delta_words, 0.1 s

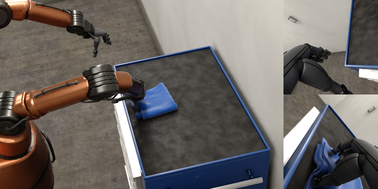R -140 1257 1432, 1 99 11, 3 -11 99, 39, tips 13 3 106, 13 73 107, 5 37 60, -8 34 54. L -274 1103 1612, 0 100 0, -55 0 -84, 81, tips 13 10 103, 18 -89 104, 3 -89 105, -11 -90 102. Camera 2238, -6 65 76, 100 10 0

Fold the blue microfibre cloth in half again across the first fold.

R up 16 away 2 tipaway 0 open 1t500498499i500504499m500500500r500500500 L right 0
